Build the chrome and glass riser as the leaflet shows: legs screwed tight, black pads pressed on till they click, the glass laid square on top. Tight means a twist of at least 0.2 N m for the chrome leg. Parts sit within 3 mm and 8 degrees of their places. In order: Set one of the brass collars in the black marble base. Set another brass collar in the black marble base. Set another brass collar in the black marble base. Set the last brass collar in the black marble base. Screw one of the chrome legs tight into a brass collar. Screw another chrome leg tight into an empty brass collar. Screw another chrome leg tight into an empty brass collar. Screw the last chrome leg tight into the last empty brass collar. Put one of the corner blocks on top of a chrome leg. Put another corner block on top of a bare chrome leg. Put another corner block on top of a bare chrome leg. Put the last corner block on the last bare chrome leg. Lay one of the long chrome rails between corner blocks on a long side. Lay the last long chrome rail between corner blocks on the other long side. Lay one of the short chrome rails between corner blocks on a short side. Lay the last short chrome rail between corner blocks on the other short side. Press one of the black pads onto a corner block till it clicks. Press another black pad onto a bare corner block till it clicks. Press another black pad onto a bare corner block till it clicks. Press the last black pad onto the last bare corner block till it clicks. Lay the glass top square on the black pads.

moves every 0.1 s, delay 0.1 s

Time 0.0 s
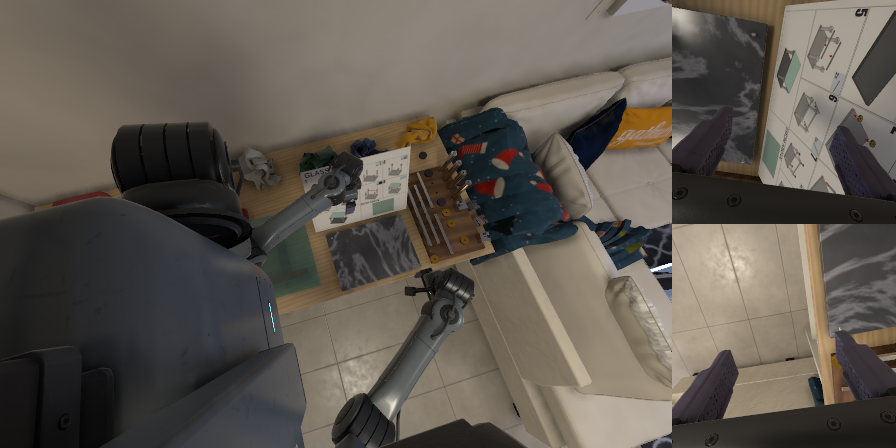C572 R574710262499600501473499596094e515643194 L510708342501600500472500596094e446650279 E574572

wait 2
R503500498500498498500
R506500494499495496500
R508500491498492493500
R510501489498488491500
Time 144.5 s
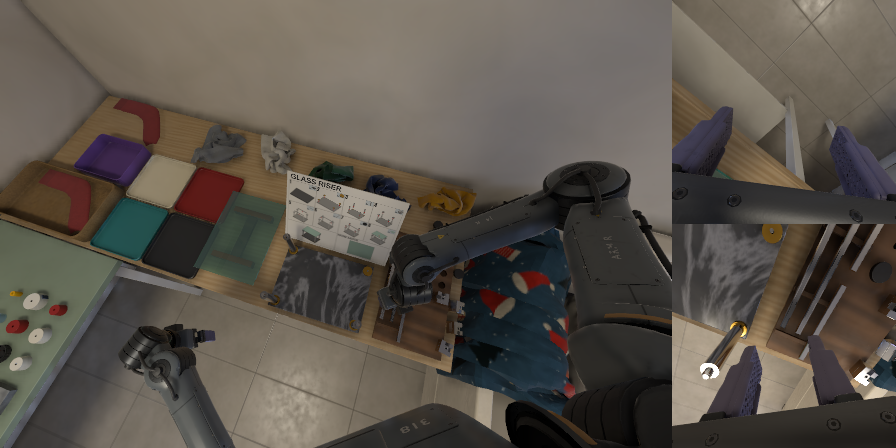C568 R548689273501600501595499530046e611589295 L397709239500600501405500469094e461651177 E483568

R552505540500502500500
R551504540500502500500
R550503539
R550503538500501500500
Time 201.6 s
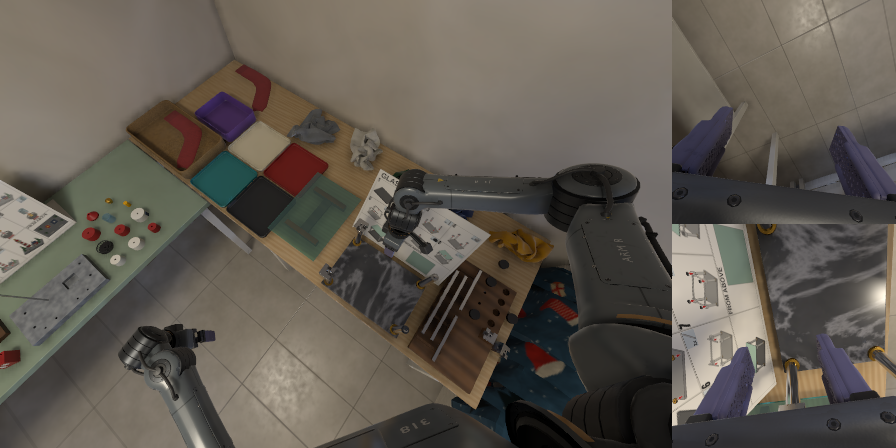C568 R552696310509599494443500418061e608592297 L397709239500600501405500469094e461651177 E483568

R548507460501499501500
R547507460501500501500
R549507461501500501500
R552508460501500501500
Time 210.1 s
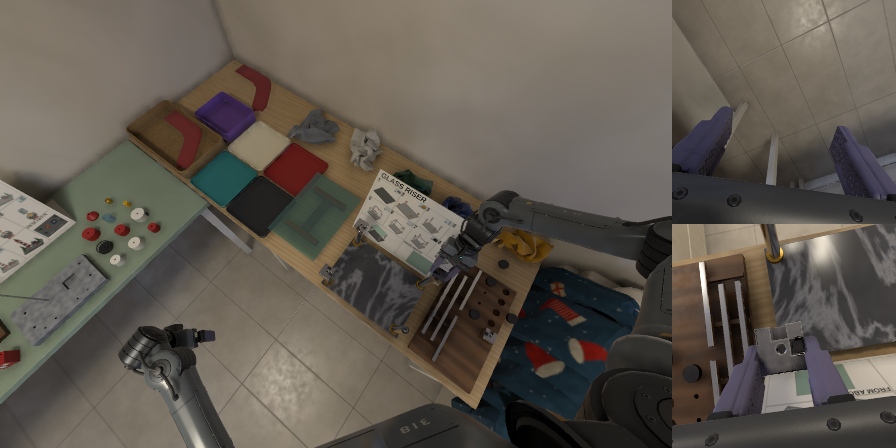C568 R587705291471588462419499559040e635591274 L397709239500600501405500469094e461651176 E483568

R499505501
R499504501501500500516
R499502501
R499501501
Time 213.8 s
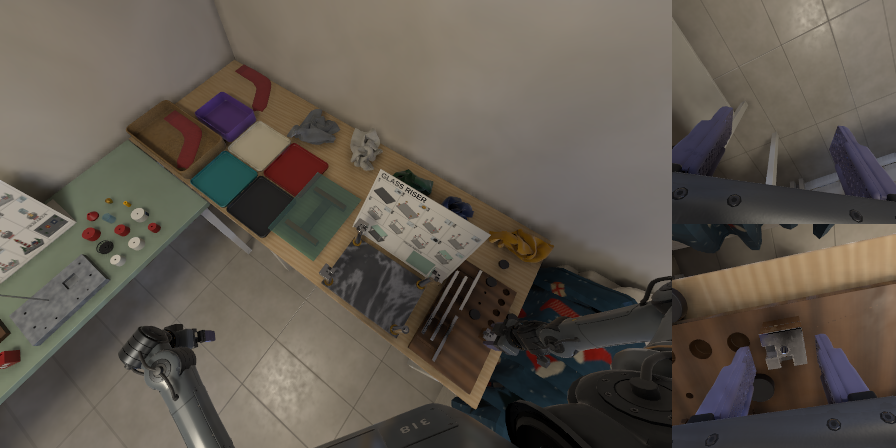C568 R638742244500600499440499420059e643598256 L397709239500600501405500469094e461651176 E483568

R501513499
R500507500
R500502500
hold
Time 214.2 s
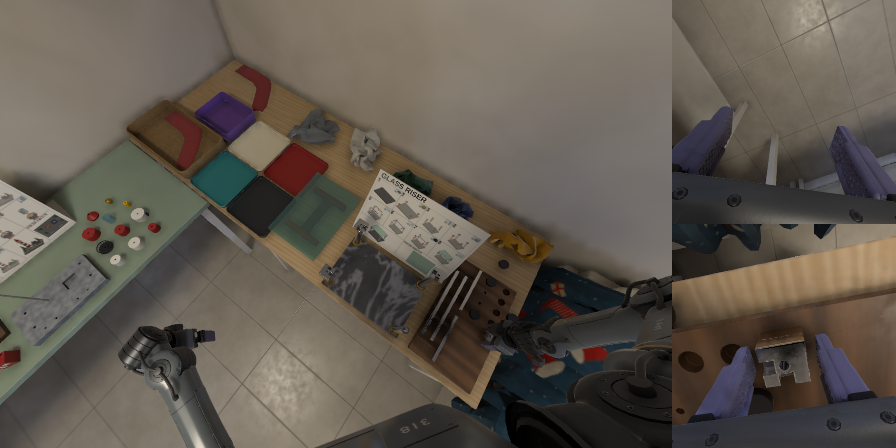C568 R639747243500600499440499420059e640604256 L397709239500600501405500469094e461651176 E483568

R500500500500500500469
hold
R500501501
hold
hold
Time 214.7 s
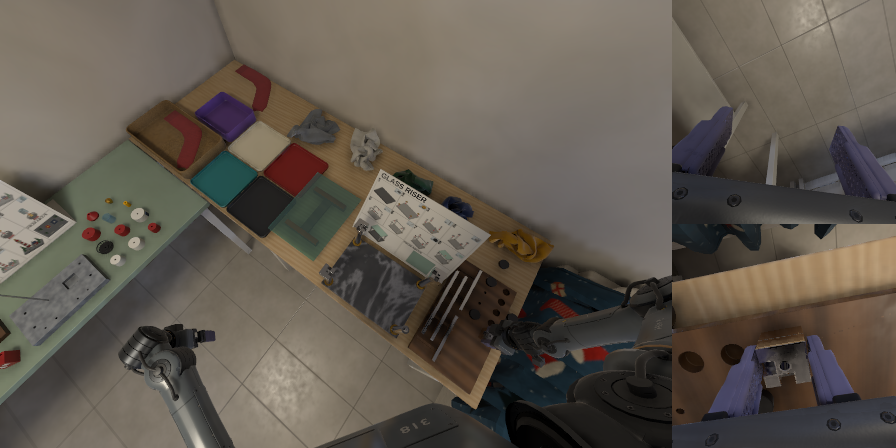C568 R639747243500600499440499420040e640604256 L397709239500600501405500469094e461651176 E483568

hold
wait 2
R499489500
R496476500
R487463501
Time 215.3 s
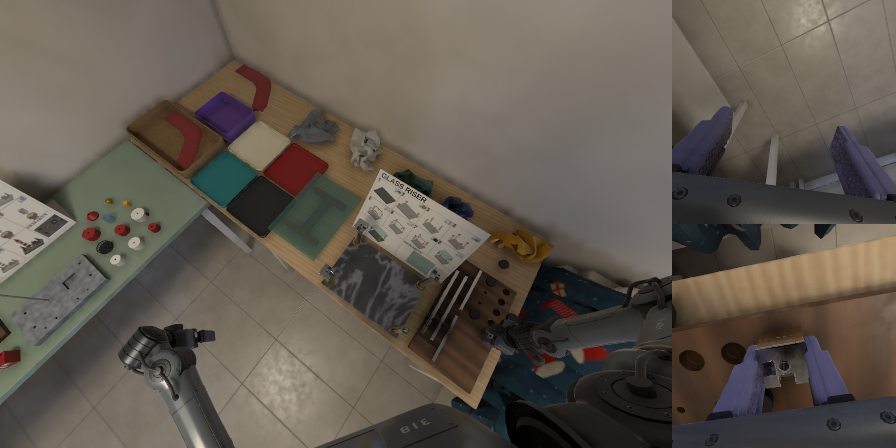C568 R638746243500600499440499420040e641602256 L397709239500600501405500469094e461651176 E483568

R474455503
R461458504
R451465503
R445472502500499501500
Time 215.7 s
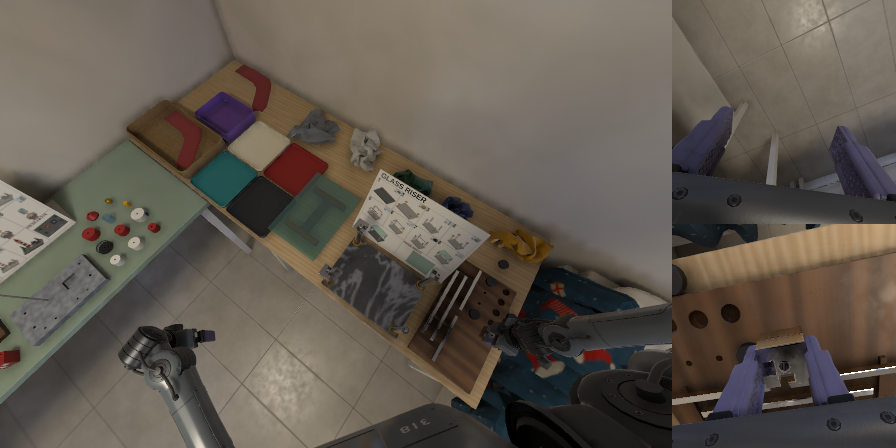C568 R625726245500600499440499420040e648585254 L397709239500600501405500469094e461651177 E483568

R443476502
R442477503
R440478504e492510514
R441477505500499500500e489513518
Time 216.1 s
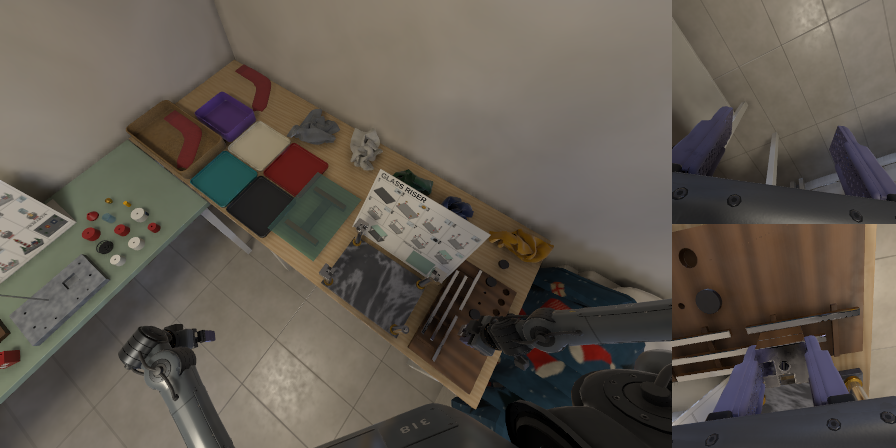C568 R604716245500600499441499419040e648584255 L397709239500600501405500469094e461651176 E483568

R443476506e486517519
R444476503
R444477502499500500500
R445478503
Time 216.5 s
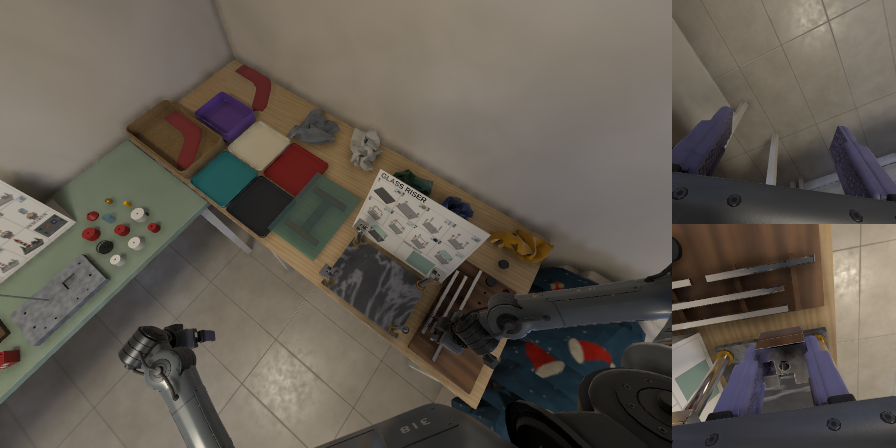C568 R575705247500600499441499419040e638595267 L397709239500600501405500469094e461651176 E483568

R450483505
R466498504500499499500
R483511502
R494511500
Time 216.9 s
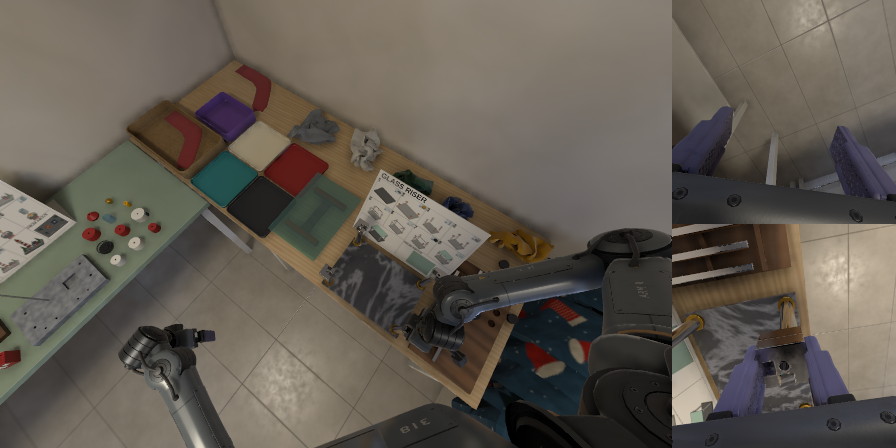C568 R558700249500600499442499418040e625606276 L396709239500600501405500469094e461651176 E483568

hold
hold
hold
R501500499
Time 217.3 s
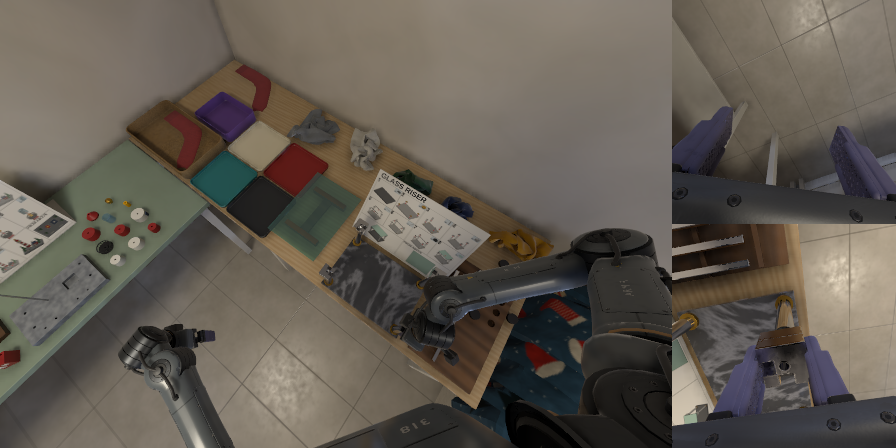C568 R556703249500600499442499418040e623608277 L397709239500600501405500469094e461651176 E483568

R501502499
R501503499
R500504499
R500504499500501500500
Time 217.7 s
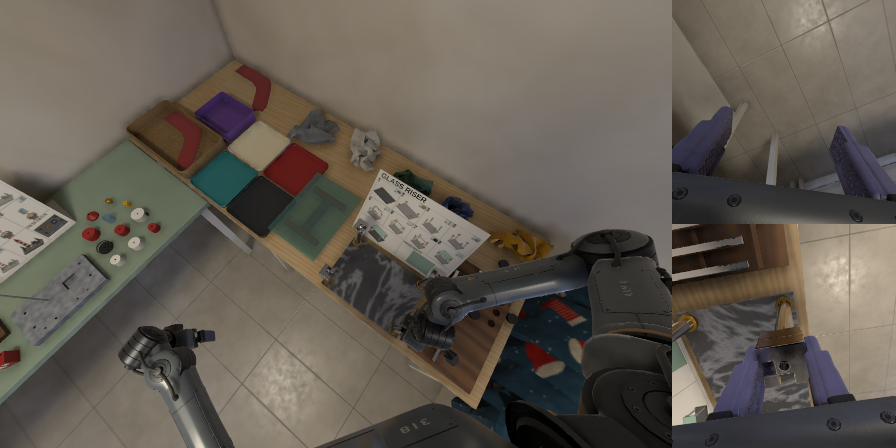C568 R556704249500600499442499418040e623608277 L397709239500600501405500469094e461651176 E483568

R500503499
R500503500
R501504501
R501505501
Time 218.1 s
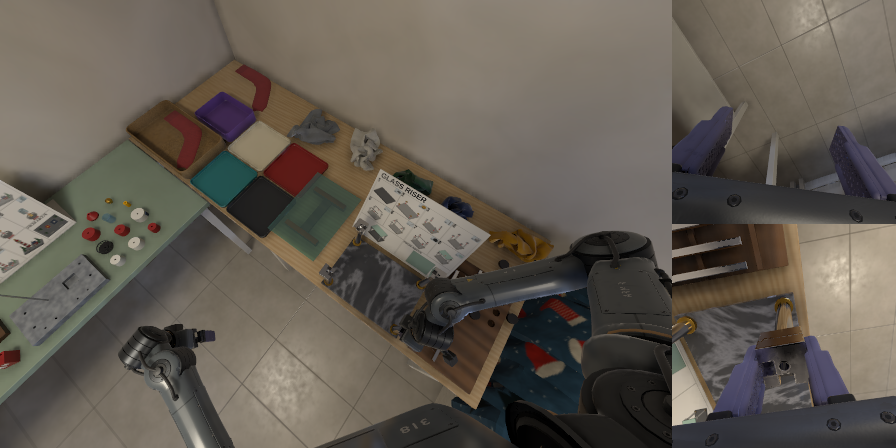C568 R556705249500600499442499419040e623609276 L397709239500600501405500469094e461651176 E483568

R500505500
R500504500500500500516
R499502500
hold
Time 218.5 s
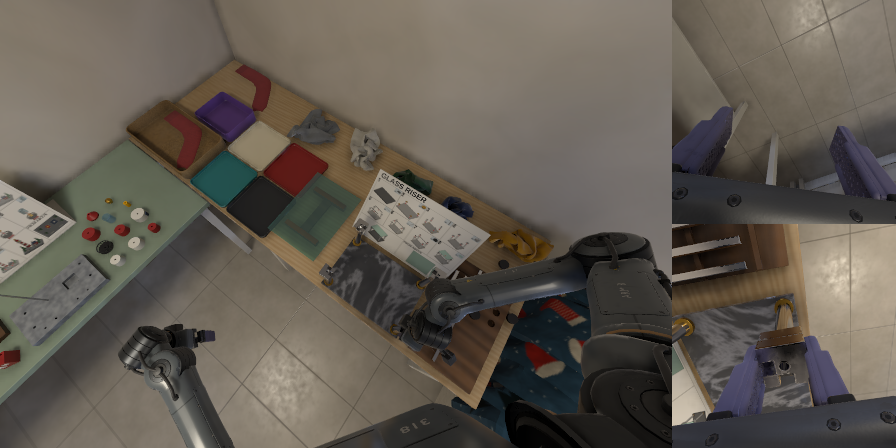C568 R556707249500600498442499419040e623609276 L397709239500600501405500469094e461651176 E483568

hold
hold
hold
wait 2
R501488500
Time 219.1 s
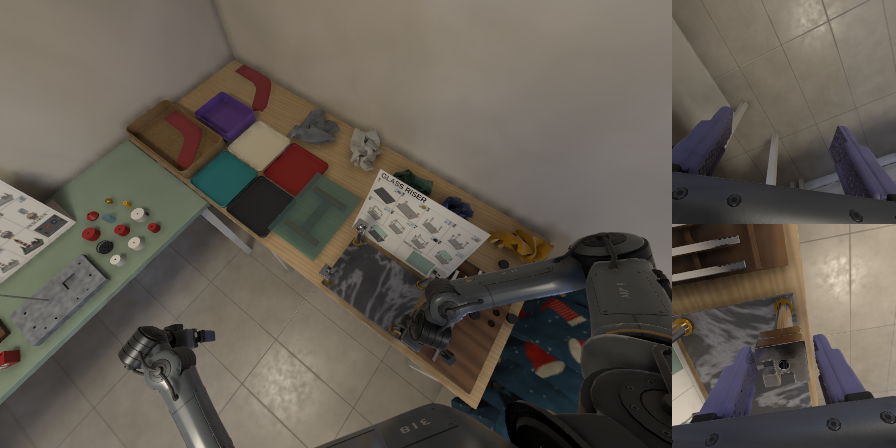C568 R556707249500600498442499419056e623609276 L397709239500600501405500469094e461651176 E483568

R503475501500497500500e502489506
R510469507500486500500
R519472513500474500470
R529484516500469500500
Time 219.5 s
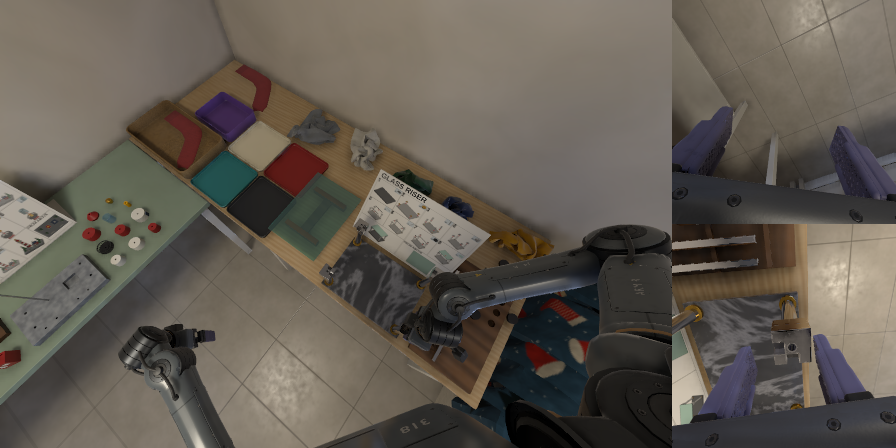C568 R559697251500600498454499411056e625604277 L397709239500600501405500469094e461651176 E483568

R535498519500468500500
R538508522500467500500
R540514522500467500500
R541519521500467500500
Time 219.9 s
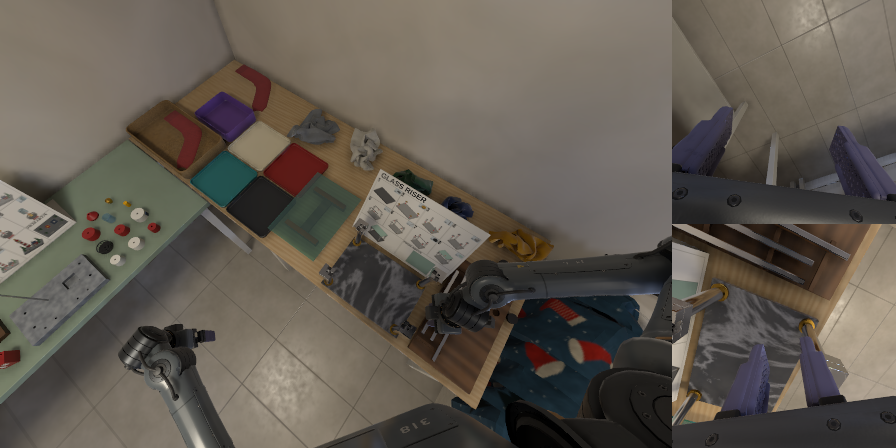C568 R574697259501600498502498400026e639590269 L397709239500600501405500469094e461651177 E483568

R542527520501464501500
R540535520501461501500
R536541518500460500500
R528546517500464500500e491515510
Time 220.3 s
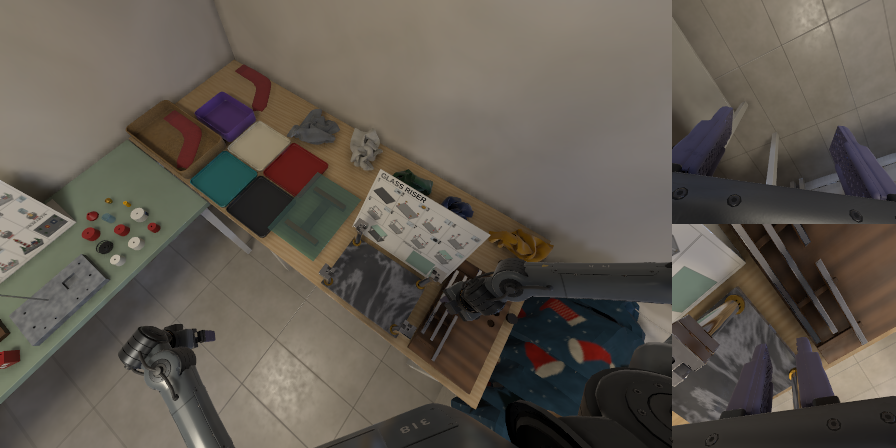C568 R594713269501600499560498420026e643586263 L397709239500600501405500469094e461651176 E483568

R522551512500473500500e484524515
R516551508501483500500e481529514
R508541504501492500500
R503526501
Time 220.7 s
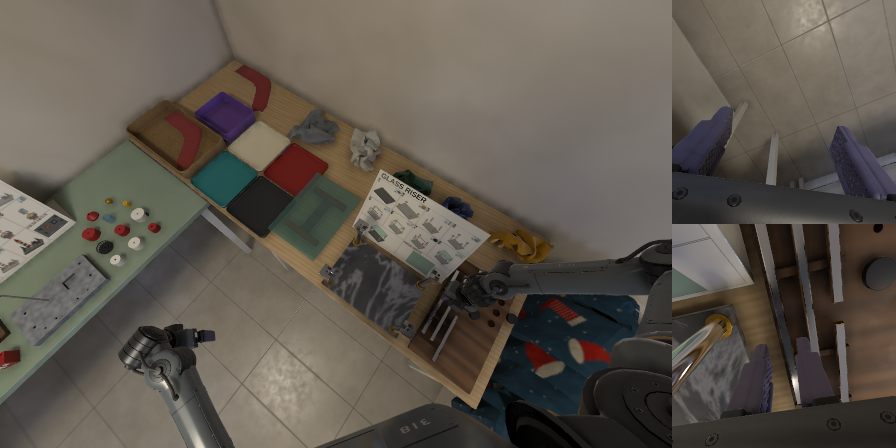C568 R601732273501600500580499440026e638595268 L397709239500600501405500469094e461651176 E483568

R501512500
R500503500500500500500
hold
hold
R500509500
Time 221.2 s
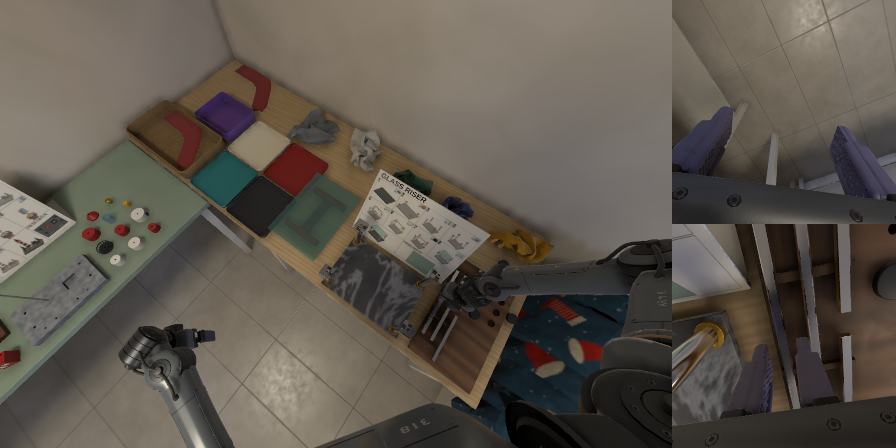C568 R602737273501600500580499441026e635600269 L397709239500600501405500469094e461651176 E483568

R499519501
R498522501
R499520501
R501516501
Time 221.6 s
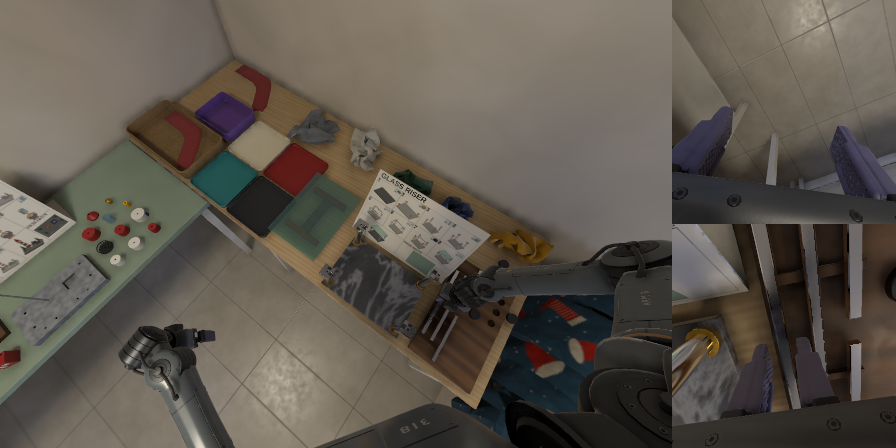C568 R601743273501600500580499441026e631605270 L397709239500600501405500469094e461651176 E483568

R501512501
R501507500
hold
hold
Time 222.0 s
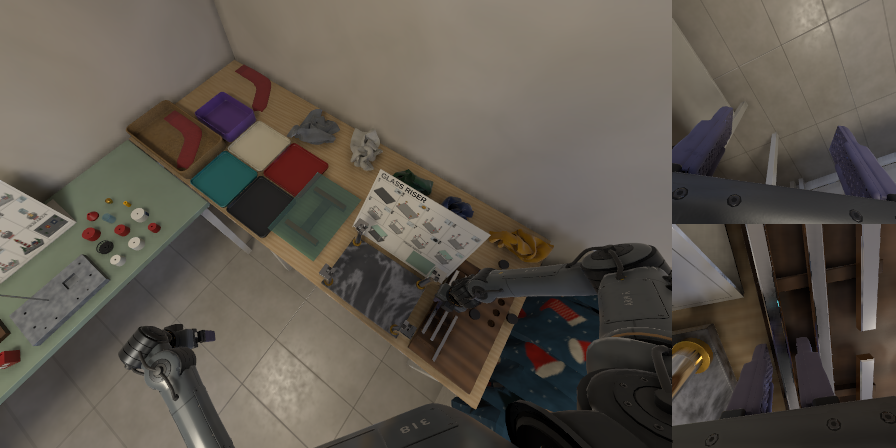C568 R601749273501600500580499441026e628609270 L397709239500600501405500469094e461651176 E483568

R500499501500500500474
R500500501
hold
hold
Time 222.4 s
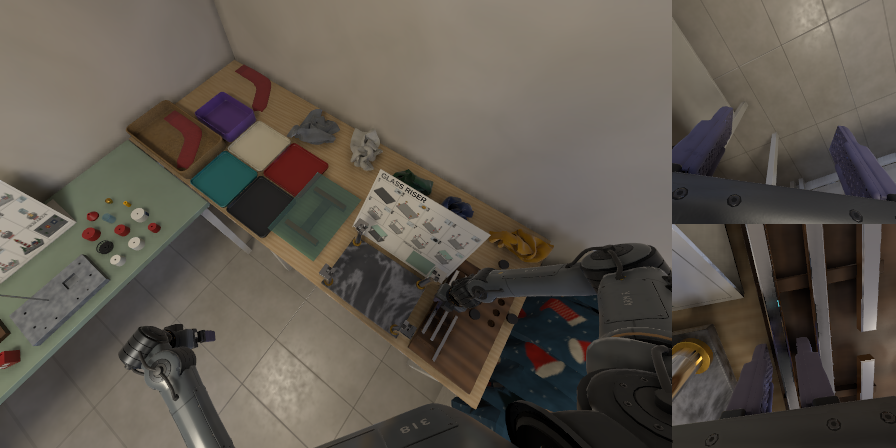C568 R601749274501600500580499441020e628609270 L397709239500600501405500469094e461651176 E483568

hold
hold
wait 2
R501489500
R502476500
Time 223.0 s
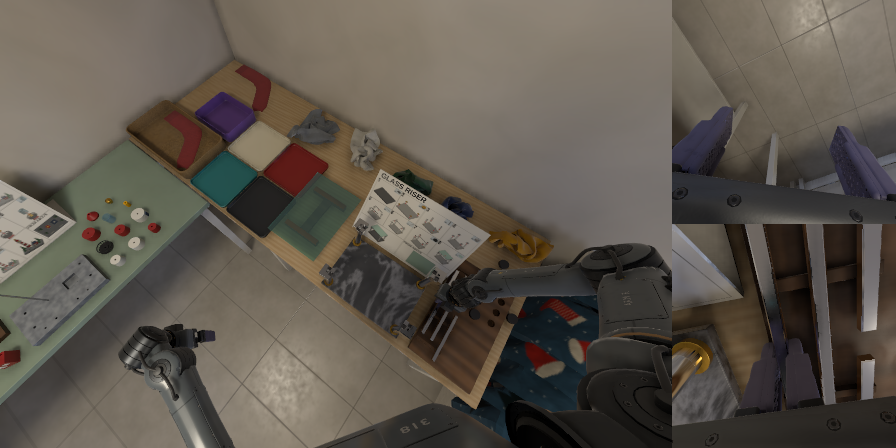C568 R601749273501600500580499441011e628609270 L397709239500600501405500469094e461651176 E483568

R501461500
R498450499
R498444499
R499443500
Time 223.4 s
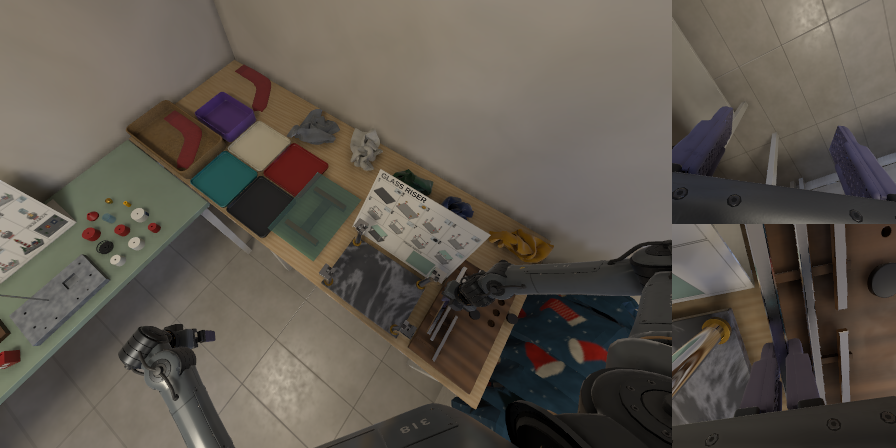C568 R601730273501600500580499440011e637597268 L397709239500600501405500469094e461651177 E483568

R499442502
R497443503500498500500
R490453507500487500500
R483466512499475500500
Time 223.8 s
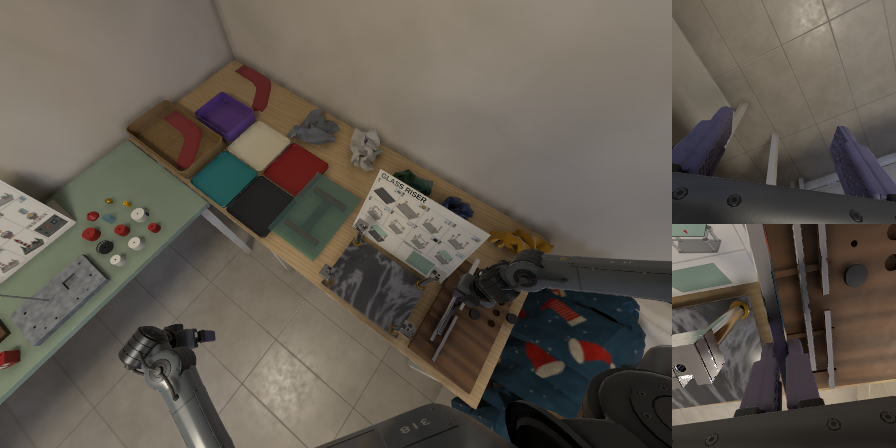C568 R600705274501600501583499444011e646580260 L397709239500600501405500469094e461651177 E483568

R476477519499468500500
R472485525500466500500
R466492530500465500500e481513531
R463497533500464500500e474514538
